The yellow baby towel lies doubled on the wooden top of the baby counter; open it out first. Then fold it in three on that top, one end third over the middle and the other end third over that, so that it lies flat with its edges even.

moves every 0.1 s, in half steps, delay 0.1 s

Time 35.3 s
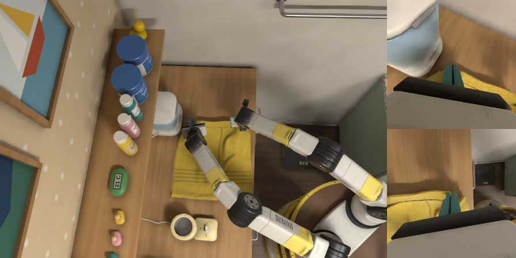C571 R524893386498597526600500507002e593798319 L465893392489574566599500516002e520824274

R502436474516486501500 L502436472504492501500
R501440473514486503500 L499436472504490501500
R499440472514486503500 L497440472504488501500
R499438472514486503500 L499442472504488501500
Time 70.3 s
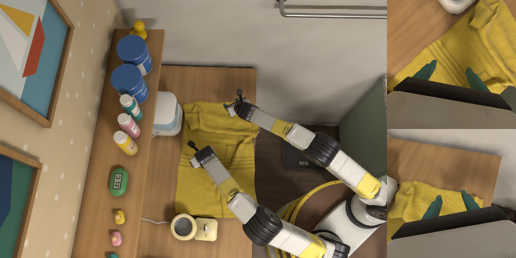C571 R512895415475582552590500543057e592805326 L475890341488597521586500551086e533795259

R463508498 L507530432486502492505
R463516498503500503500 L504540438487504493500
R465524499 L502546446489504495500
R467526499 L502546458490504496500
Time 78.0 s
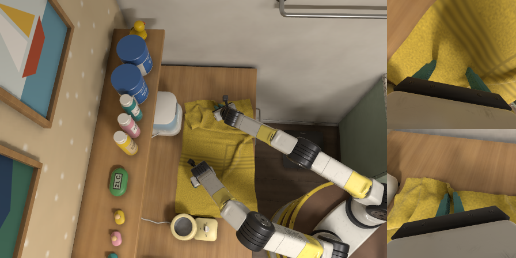C571 R496910417473579554590500544012e581827329 L477911319498600504588499547088e527800255

R504506501499500499495
hold
R506504500500500500503
hold
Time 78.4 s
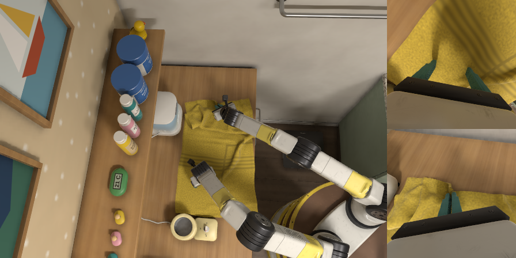C571 R496910417473580554590500544005e581827330 L477911319498600504588499547088e527800255

R506504500500500500495
hold
hold
hold
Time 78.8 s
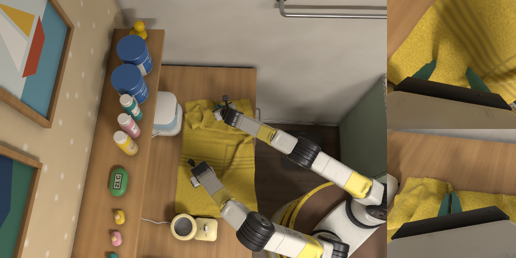C571 R496910417473579554590500544007e581827329 L477911319498600504588499547088e527800255

hold
hold
R506506500
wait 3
R504504499
hold
hold
L503500500
hold
L503502500
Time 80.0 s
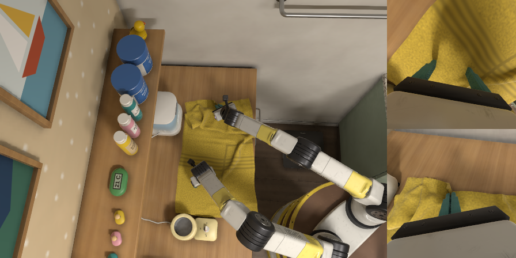C571 R496910417473579554590500544003e581827329 L477911319498600504588499547088e527800255

L503502500
L503504500
hold
L503504500
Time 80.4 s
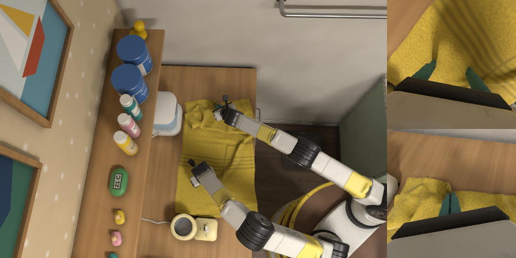C571 R496910417473579554590500544003e581827329 L477912319498600504588499547088e527801255

hold
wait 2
R504500501
R504494504
R506482508503498500500 L504502499
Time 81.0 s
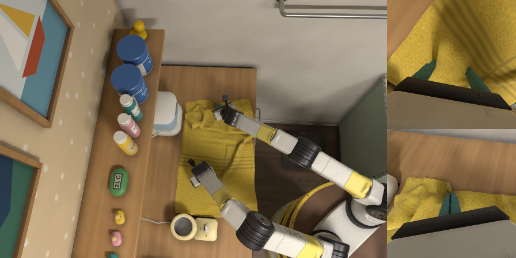C571 R496910418473580554590500544003e581827330 L477912319498600504588500547088e527801256

R506472514504496501500
R506472523506496503500
R508478530507494504500
R508482532509494505500
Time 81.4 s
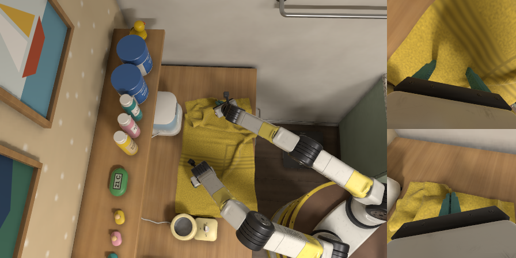C571 R497906422471577556589500546003e583825331 L477912319498600504588500547088e527801255

R508486532509494505500
R508492535509494505500
R508494538509494505500
R509494537507494504500
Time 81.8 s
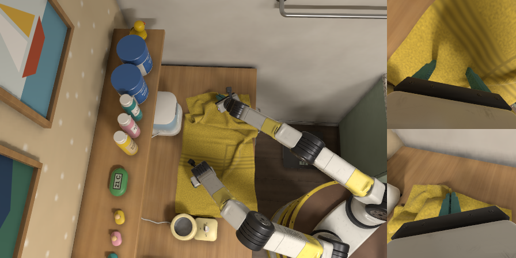C571 R498903430465573559586500550003e585825334 L477912319498600504588500547088e527801255

R511494535507494504500
R509494534509496505500
R509496537509496505500
R509496537509494505500
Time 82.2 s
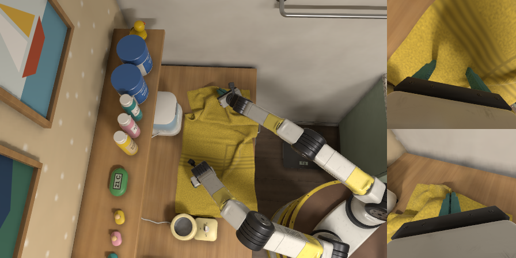C571 R499903438461568562584500554003e587826338 L477912319498600504588500547088e527801255

R511498535509494505500
R511500535509496505500
R509500537509496505500
R511500535509496505500
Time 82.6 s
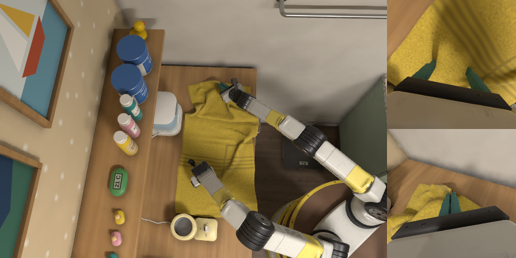C571 R500903446456562564582500557003e589829342 L477912319498600504588500547088e527801255

R511498535509494505500
R511498535507494507500
R511500535507496507500
R511502532509496505500
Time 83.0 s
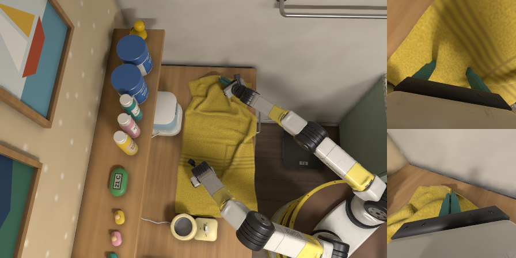C571 R502903455451557566580500559003e592833348 L477912319498600504588500547088e527801255

R509502534509496505500
R509504534506496506500
R509506528506496506500
R506502520
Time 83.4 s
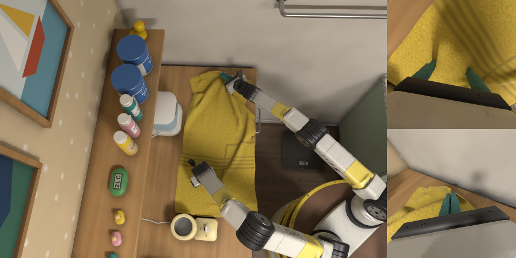C571 R503904462447551567579500562003e595840353 L477912319498600504588500547088e527801255

R503500511503498503500 L501502499500500500497
L501502499500500500509
L503502497500500500490
R504498499
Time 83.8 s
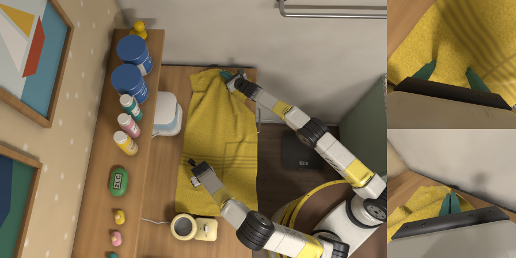C571 R503905465445550568578500563003e597843356 L477912319498600504588500547086e527801255

hold
L501504496500500500506
hold
L503502497
hold
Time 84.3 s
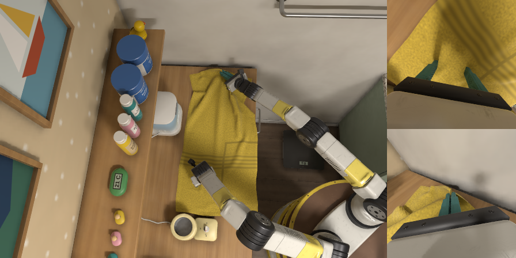C571 R503905465445550568578500563003e597843356 L477912319498600504588500547078e527801255

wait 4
R503498497
hold
hold
R504504496500500500514
R503508494499500499508
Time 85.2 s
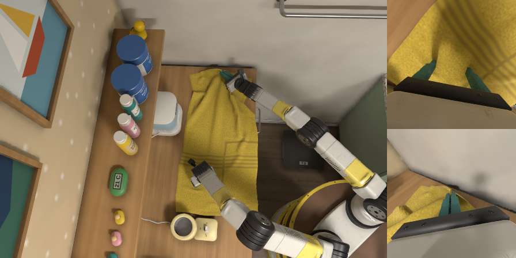C571 R503905465445549568578500563003e596843356 L477912319498600504588500547087e527800255

R503510494
R504508496499498499519
R501506496
hold
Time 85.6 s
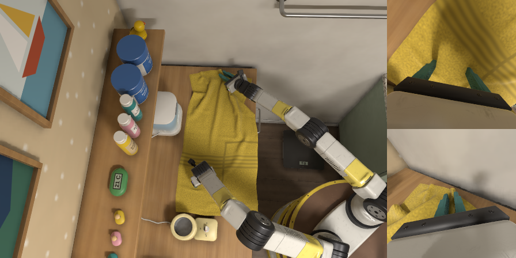C571 R503907464446551567578500563017e597844356 L477912319498600504588500547087e527800255

hold
hold
hold
R504496496500500500512
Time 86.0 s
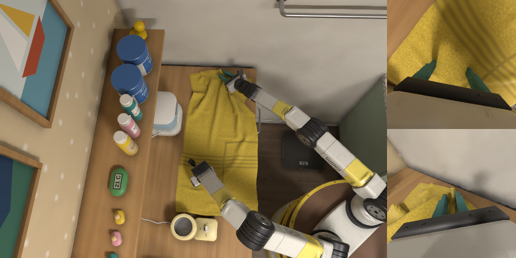C571 R503907464446551567577500563024e597845356 L477912319498600504588500547087e527800255

hold
R501498496500500500512
hold
R503500497500500500513
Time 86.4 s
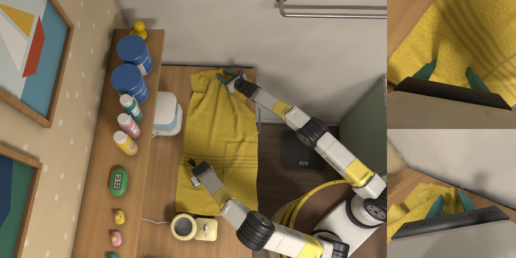C571 R503907464446551567577500563048e597845356 L477912319498600504588500547087e527800255

hold
hold
R504496496
hold
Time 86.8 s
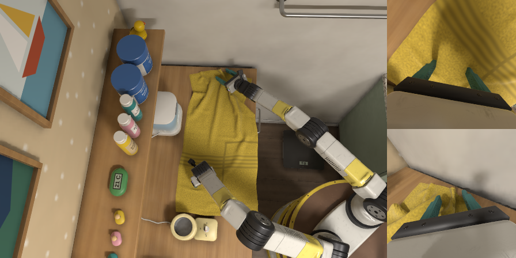C571 R503908464446551567577500563061e597845356 L477912319498600504588500547087e527800255

hold
R501496496
R503488494
R507476493499500499500
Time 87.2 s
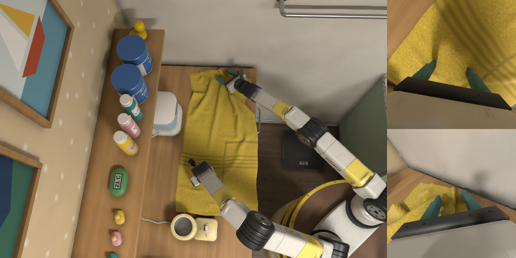C571 R503907464446551567577500563061e597844356 L477912319498600504588500547087e527800255

R512462487497500497500
R518452484497500497500
R524450481494500497500
R529452481493502496500
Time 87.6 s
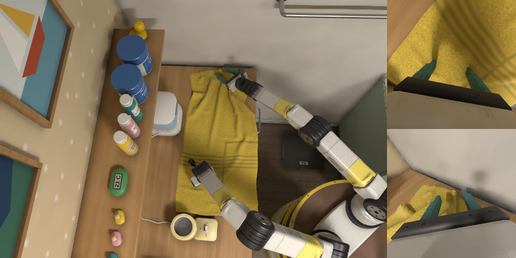C571 R505900462446553566577500563061e598835355 L477912319498600504588500547087e527800255

R534456480493502493500
R536460477493502493500
R541462475491504495500
R542464474491504495500
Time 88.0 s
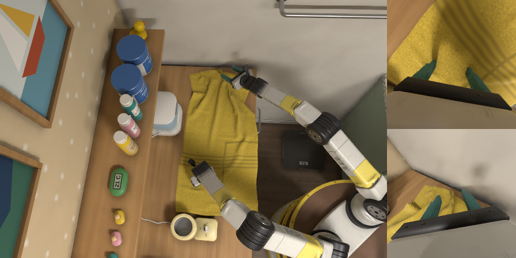C571 R512890458450558564578500562061e602821352 L477912319498600504588500547087e527801255

R542468474490504493500
R543470472489504492500
R545472471489504492500
R548474471489502492500
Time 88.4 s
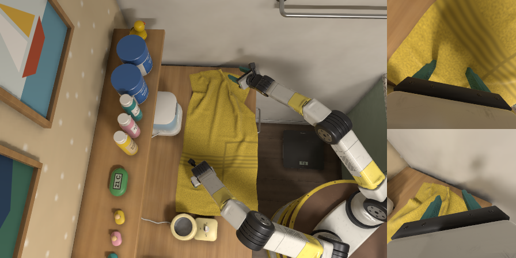C571 R521883452455565561580500560061e608808349 L477912319498600504588500547087e527801255

R549480469487500490500
R549484467486500489500
R549488467483500489500
R546490467483500489500
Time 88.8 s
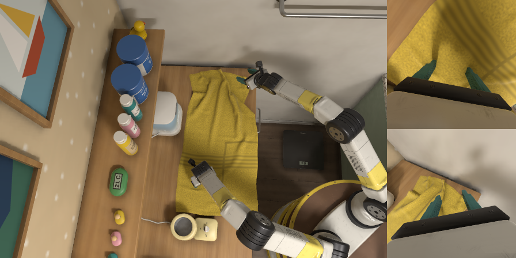C571 R531879446460573555581500559061e615799347 L477912319498600504588500547087e527801255

R538494475487500490500
R525496480490500493500 L501504496
R514498488
hold
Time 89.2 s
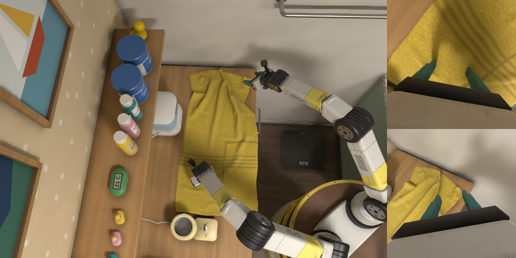C571 R539877440465581547581500559061e620795346 L477912319498600504588500547087e527801255

L503502497
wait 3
R503498500
R501498501
hold
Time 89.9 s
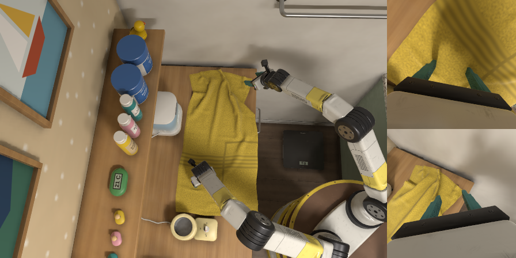C571 R539877440466582547581500559061e621795346 L477912319498600504588500547087e527801255

hold
hold
R504508504500504500493
R504516510501508501480
R503526514504512501500
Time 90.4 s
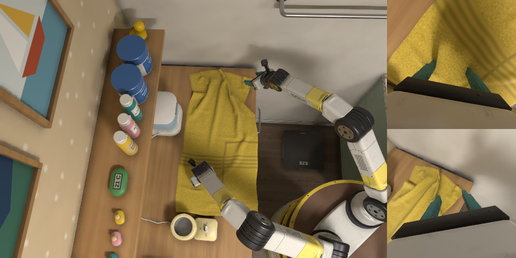C571 R539878441466582547582500558061e620795347 L477912319498600504588500547087e527801255

R505532518504514501473 L501504496
R503536520503516503500
R503536520503516503491
R500534520504516501500 L503502497
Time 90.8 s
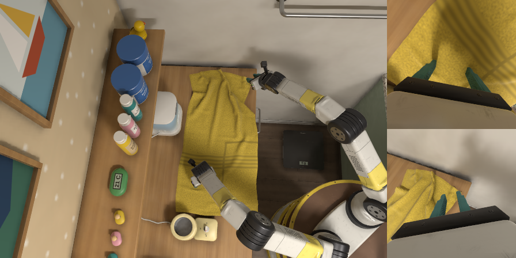C571 R540885445471580552587500549030e614799347 L477912319498600504588500547087e527801255

R503534520504516501493
R503536517501516501500
R503534517501516501495
R503536517501518501500
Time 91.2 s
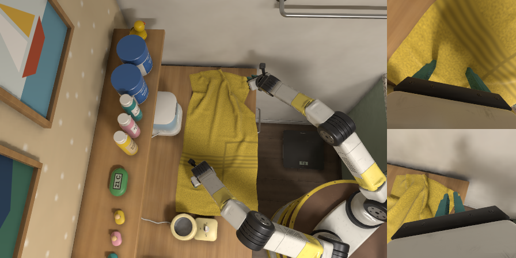C571 R540894449476579557592500538014e607806346 L477912319498600504588500547087e527801255

R503538517500518500500
R503538514501516499500
R505536515501514499500
R503530511500512500500
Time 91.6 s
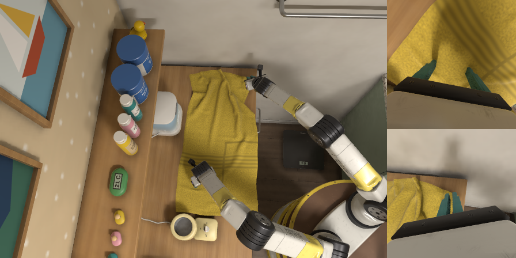C571 R540902453484579560597500526009e600815347 L477912319498600504588500547087e527800255

R504522507501510501503
R503510503501504501503
R503500500500500500503
R503498500500500500503
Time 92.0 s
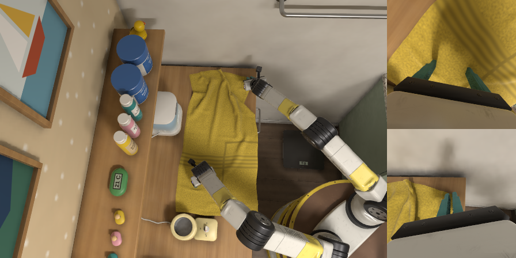C571 R540907455488579561598500519009e597821347 L477912319498600504588500547087e527800255

R501498499500500500495
hold
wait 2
R501500499
R501502499
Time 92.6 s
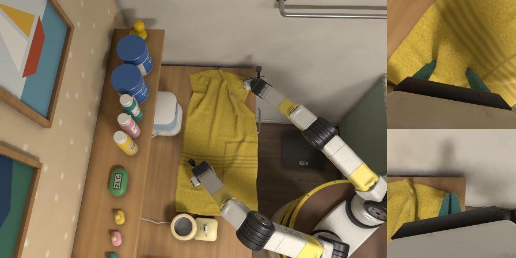C571 R540907455488579560598500519004e597821348 L477912319498600504588500547087e527800255

R503504500
R504504499
R503504497
R501502499
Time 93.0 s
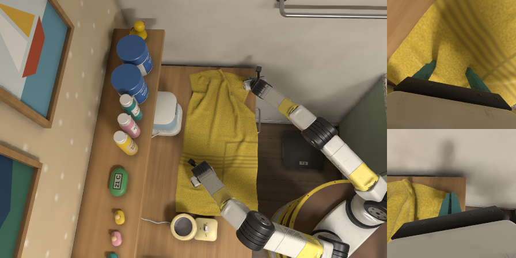C571 R540909455488579560598500519004e597822348 L477912319498600504588500547087e527800255

R503502500
R503502500
R501504499
R501504499
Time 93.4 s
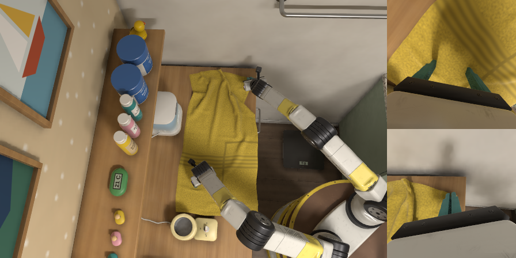C571 R540910456488579560598500519004e597822348 L477912319498600504588500547087e527800255

hold
R504502499
hold
R501498499
hold
